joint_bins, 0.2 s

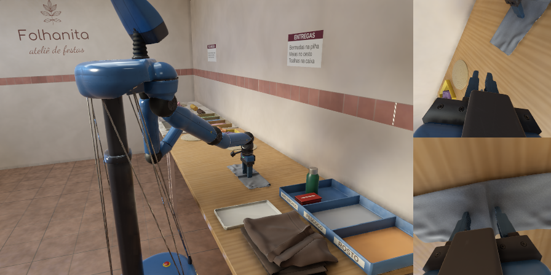R joints -30 50 31 0 -81 32, 605 90 14, 0 0 -100, -3 -100 0, 57. L joints 30 -8 137 23 -85 -94, 473 339 199, 76 -2 -65, -62 -32 -72, 18. Torso joints 668. Base. Camera -116 -1397 720, 29 92 -28, 95 -31 -4

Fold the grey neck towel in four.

128 130 124 128 130 128 155 128 128 128 128 128 128 49 128 128 128 128
